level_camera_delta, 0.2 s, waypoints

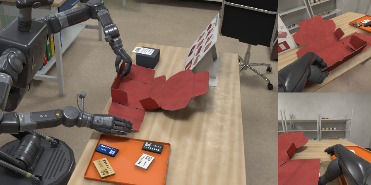R -46 977 1294, 62 64 44, 77 -41 -48, 96, tips 10 -10 123, 21 103 125, 4 105 126, -12 105 122, -28 100 104. L -61 940 1672, -23 92 -32, -95 -13 28, 0, tips 15 -39 123, 21 -52 124, 4 -52 124, -12 -51 120, -27 -52 110. Base. Camera 1017, 2 53 85, 100 -4 0

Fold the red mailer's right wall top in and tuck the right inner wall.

R505487515506496503500t506498500i500501500m500500500r500500501l499503498 L491523500498500487500t503469484i498518490m501510494r500503498l500500500 B500500500
